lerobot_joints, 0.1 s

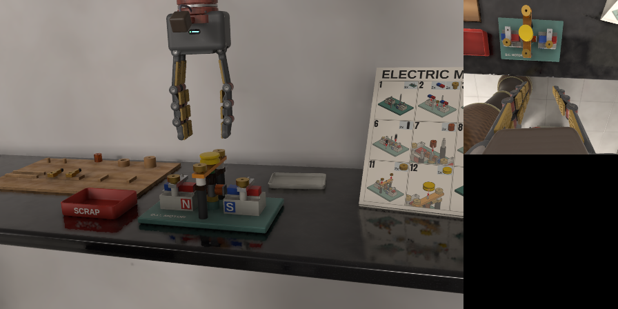R joints 62 14 31 92 -1 43 -50, 292 -491 214, -2 0 -100, -19 -98 0, 56. Torso joints 397. Camera -516 -565 376, 97 4 -26, 3 -100 -5
{"j1.pos": 61.7, "j2.pos": 14.5, "j3.pos": 31.3, "j4.pos": 91.8, "j5.pos": -1.0, "j6.pos": 42.7, "j7.pos": -50.1, "grip.pos": 43, "t1.pos": 397.0}

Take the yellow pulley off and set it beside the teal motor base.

{"j1.pos": 57.1, "j2.pos": 18.0, "j3.pos": 30.3, "j4.pos": 87.9, "j5.pos": 0.0, "j6.pos": 44.1, "j7.pos": -44.2, "grip.pos": 43, "t1.pos": 397.0}
